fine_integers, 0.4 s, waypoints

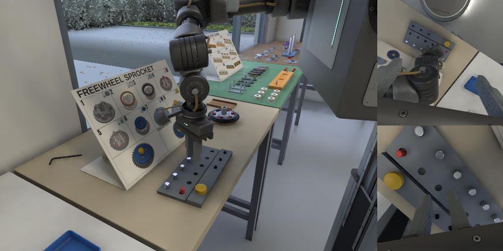R 400 -7 955, 0 -1 -100, 72 -69 0, 23. L 317 17 1345, 0 0 -100, 0 100 0, 110. Base. Camera 296 588 1358, 17 -87 -45, -98 -19 0
39978,-731,95530,28851,12320,-62,2344,31657,1667,134539,-13,31415,10,11000,0,0,0

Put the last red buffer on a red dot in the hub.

41422,7464,94286,28884,12357,51,2344,31644,1674,134506,-9,31414,0,11000,-18,-1,-1
